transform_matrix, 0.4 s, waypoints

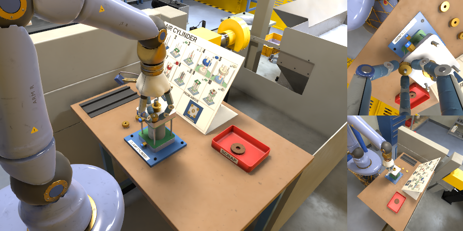R 394 30 164, 0 0 -100, 99 15 0, 27, tips 0 -21 145, 19 10 146, -19 11 146. Base. Camera 1 -407 646, 57 52 -64, 69 -72 3
matrix: -0.154 0.988 0.003 0.394 0.988 0.154 0.000 0.030 0.000 0.003 -1.000 0.164; gripper: 0.027; thumb: 0.000 -0.021 0.145; index: 0.019 0.010 0.146; middle: -0.019 0.011 0.146
base: 0.000 0.000 0.000

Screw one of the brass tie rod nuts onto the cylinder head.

matrix: -0.239 0.971 0.002 0.394 0.971 0.239 0.000 0.030 0.000 0.002 -1.000 0.164; gripper: 0.035; thumb: 0.000 -0.025 0.146; index: 0.022 0.012 0.146; middle: -0.022 0.013 0.147
